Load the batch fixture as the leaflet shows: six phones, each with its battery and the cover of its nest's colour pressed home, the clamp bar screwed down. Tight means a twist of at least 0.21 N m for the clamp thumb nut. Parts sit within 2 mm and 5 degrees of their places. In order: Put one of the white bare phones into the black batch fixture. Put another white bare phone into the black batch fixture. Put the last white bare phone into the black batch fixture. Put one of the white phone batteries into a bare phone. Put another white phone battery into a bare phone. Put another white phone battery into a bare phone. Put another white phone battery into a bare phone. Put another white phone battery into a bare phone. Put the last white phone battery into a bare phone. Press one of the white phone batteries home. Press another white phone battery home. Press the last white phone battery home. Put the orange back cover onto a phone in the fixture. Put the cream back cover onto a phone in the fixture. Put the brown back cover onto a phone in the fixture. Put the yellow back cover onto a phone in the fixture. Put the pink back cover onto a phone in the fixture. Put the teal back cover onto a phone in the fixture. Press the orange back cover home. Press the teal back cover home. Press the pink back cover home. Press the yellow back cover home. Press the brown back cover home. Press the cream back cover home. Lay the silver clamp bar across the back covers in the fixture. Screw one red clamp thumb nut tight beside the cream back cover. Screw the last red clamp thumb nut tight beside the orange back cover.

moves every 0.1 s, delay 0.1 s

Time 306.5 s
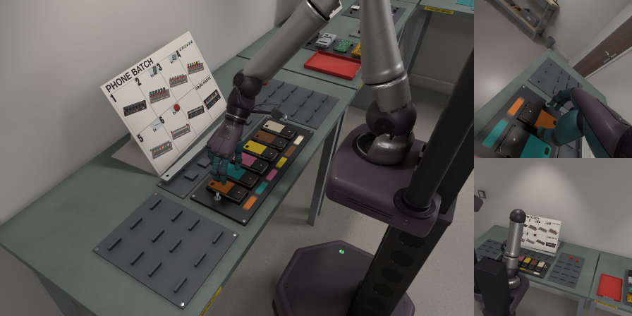C542 R496667424499600500448500414051t535524625i525592625m507587628r490539570l479538561e564549453

Rt502561456i500525483r493603511l477575524
Rt486540471i500510492m499521486l484570498
Rt489517488i500506494m499509491r500525487l493533488
Rt496500501i497493507m499498501r500501498l499509493
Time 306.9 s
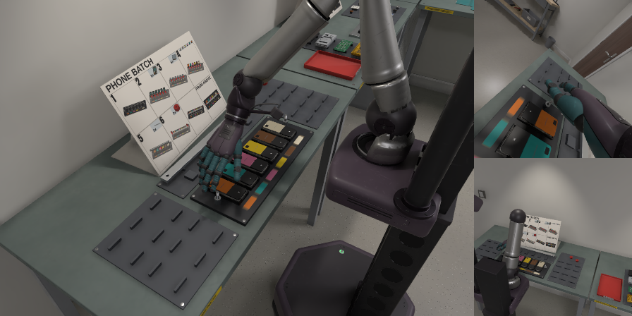C542 R496667424499600500448500414029t565598577i526638603m505646609r483637606l459607598e564549453

Rt496486510i491463524m499462518r501474515l500496503
Rt488472513i491432525m500413506r504432511l507465512
Rt476460507i496424512m502408469r507410477l517431494
Rt470458496i499451500m503442450r506433452l517435467
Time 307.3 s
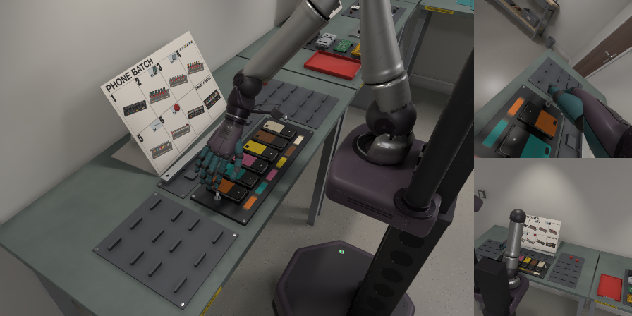C542 R496667424499600500448500414000t554588586i517601625m503602625r484606619l460603600e564549453

Rt477470495r503474455l504464458
Rt488486495i500493498
Rt494496497m500499497r500500492l504500491
R501500500t498499498r500500497l502500497e499500497
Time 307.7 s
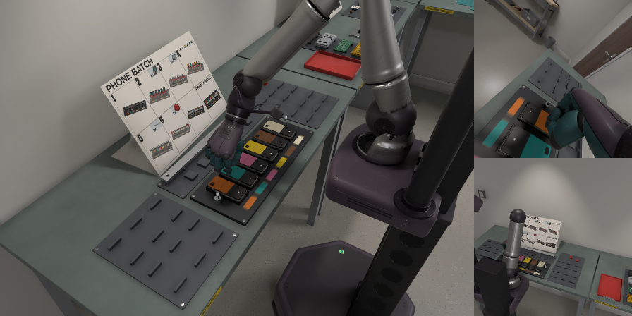C542 R496667424499600500448500414000t525545584i517550625m506544576r490540569l476539563e564549453

R500502499t498499499i500499500
R499506498t499499498
R497511495t499500498
R496516494t498500498
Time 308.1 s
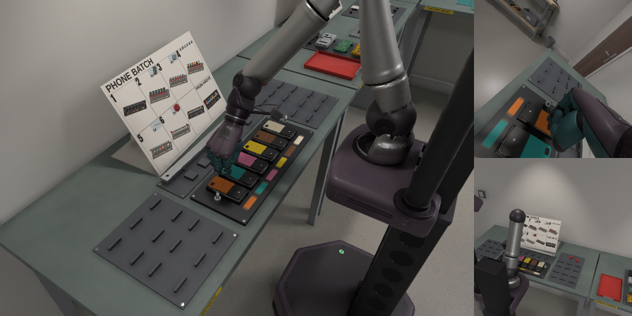C542 R495668424499600500448500414000t523544582i517548625m506544575r490540566l478539560e563549453

R497518493
R499517495
R500514497
R501511500
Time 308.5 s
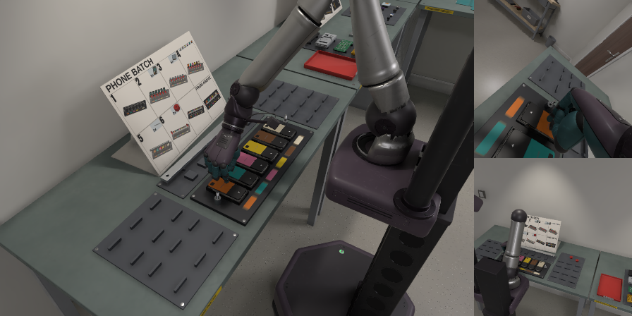C542 R494674422500600500448500414000t521544580i517548625m506544575r490540566l478539560e558552455

R501509500
R501507500
R500506500
R501506500
